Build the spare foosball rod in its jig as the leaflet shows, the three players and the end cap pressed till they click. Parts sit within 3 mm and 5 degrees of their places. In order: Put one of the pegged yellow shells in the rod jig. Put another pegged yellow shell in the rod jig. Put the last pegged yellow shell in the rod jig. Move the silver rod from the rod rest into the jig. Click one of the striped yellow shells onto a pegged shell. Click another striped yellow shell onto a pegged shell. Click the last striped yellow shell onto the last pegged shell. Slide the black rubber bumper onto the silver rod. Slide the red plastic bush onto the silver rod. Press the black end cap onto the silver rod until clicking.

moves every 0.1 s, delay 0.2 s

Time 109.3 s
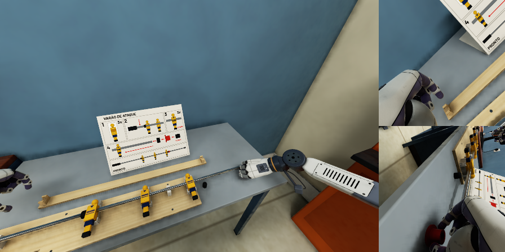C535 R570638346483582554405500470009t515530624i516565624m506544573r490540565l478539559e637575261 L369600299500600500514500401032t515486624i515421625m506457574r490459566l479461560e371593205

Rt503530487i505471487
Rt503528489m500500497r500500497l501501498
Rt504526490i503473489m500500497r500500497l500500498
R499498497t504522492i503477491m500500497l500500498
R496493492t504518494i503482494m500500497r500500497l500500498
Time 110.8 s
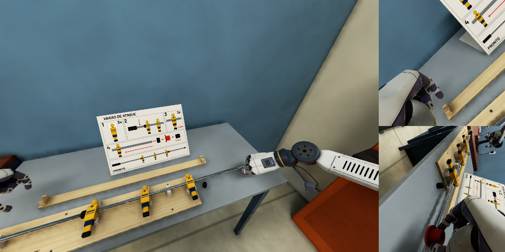C535 R567622340483582554405500470010t516529624i515564625m507545563r490542556l478541551e640561257 L369600299500600500514500401032t515486624i515421625m506457574r490459566l479461560e371593205

R505493487499502500500t500510497i501490497m500500499r500500499
R510488476495505499500t500511497i501490497l500500499
R515487477485514497500t501511497i502489497m500500498
R517491487476524496500r499501499
R518497501469530497500
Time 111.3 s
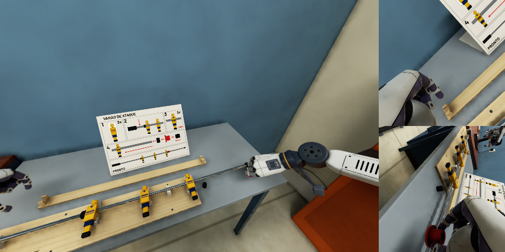C535 R570619334486585552403499475009t515530624i515564625m507545564r490542557l478541552e640551255 L369600299500600500514500401032t515486624i515421625m506457574r490459566l479461560e371593205

R517502512467531500500
R518505518467532504500
R519506518468532507500
R519506517469532511500t501510498i501491498
R518507517470532514500
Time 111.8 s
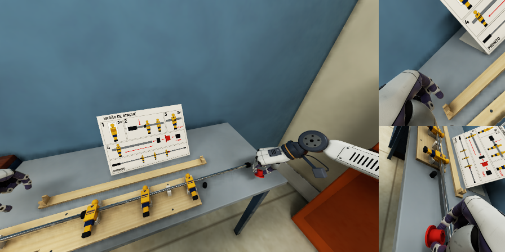C535 R579619335500600504403499525009t515530624i516563625m507545563r489543556l478541551e640560257 L369600299500600499514499401032t515486624i515421625m506457574r490459566l479461560e371593205

R520509517471533517500t501508498
R521509516473532520500t501506498i501493498
R523510515476533524500t501503499i500495499m500500501
R522510515479532526500t501502499i500497499m500500502r500499502l501500501e499510494
R518515522483530525500t501502500i500498500m500500504r500499503l501499502e494520499
